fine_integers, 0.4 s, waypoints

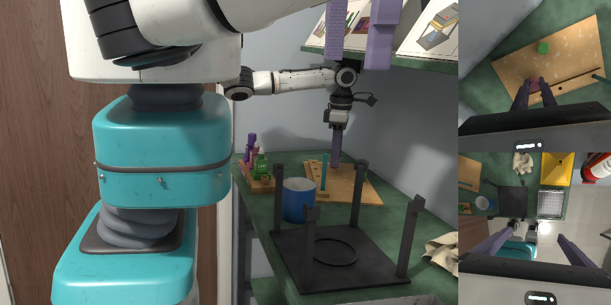R 277 -126 400, 0 0 -100, 0 -100 0, 128. L 490 461 48, 0 1 -100, -41 -91 -1, 26. Base. Camera 101 -575 427, 6 95 -32, 100 -6 1
27736,-12617,40040,-31412,-4,15,12800,49046,46053,4750,-30617,6603,-5,2627,0,0,0

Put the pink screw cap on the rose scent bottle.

27741,-12620,40037,-31418,-3,-1,12800,37005,46882,5975,-30873,5967,29,1831,-2,-1,-1
